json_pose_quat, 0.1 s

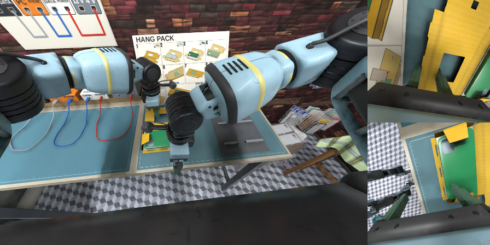R 367 4 41, 0 14 -99, 100 0 0, 108. L 594 73 15, 0 0 -100, -100 0 0, 33. Base. Head -6 52. Camera 189 -8 442, 61 -7 -79, -11 -99 0
{"right": {"position": [0.367, 0.004, 0.041], "rotation": [0.049, -0.707, -0.704, -0.051], "gripper": 0.108}, "left": {"position": [0.594, 0.073, 0.015], "rotation": [0.002, 0.708, -0.706, 0.001], "gripper": 0.033}, "base": [0.000, 0.000, 0.000], "head": [-0.106, 0.906]}

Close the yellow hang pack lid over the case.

{"right": {"position": [0.369, 0.004, 0.035]}, "left": {"rotation": [-0.005, 0.708, -0.706, 0.006], "gripper": 0.031}}
